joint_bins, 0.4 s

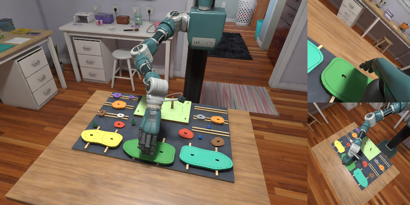R joints 70 25 -67 58 46 -61 35, 758 -142 65, 0 0 -100, 100 -2 0, 96, tips 15 -16 121, 21 108 123, 4 110 123, -12 111 119, -27 105 102. Torso joints 606. Camera 1282 -30 667, -78 -17 -60, -21 98 0

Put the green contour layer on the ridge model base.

129 118 129 103 130 138 117 255 128 129 128 128 128 128 128 128 128 128 128 128 128 129 127 128
